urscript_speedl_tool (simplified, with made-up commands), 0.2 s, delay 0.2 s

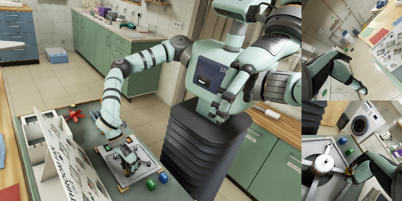R -2 606 503, -1 100 0, 80 1 -60, 15, tips 13 21 104, 13 59 106, 6 36 61. L 151 144 263, 0 100 0, 76 0 65, 81, tips 13 10 103, 18 -89 104, 3 -90 105. Base. Camera 1512, 7 51 86, 99 -14 0

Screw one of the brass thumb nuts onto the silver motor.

right: speedl(in_tool([-0.002, 0.000, 0.000, 0.01, 0.00, -1.47]), a=5)
right: rq_move(206)
right: set_thumb([0.000, 0.000, 0.000])
right: set_index([0.000, 0.000, 0.000])
right: set_middle([0.000, 0.000, 0.000])
left: speedl(in_tool([-0.005, -0.002, 0.002, 0.00, 0.00, 0.00]), a=5)
left: rq_move(0)
left: set_thumb([0.000, 0.000, 0.000])
left: set_index([0.000, 0.000, 0.000])
left: set_middle([0.000, 0.000, 0.000])
set_base([0.000, 0.000, 0.00])
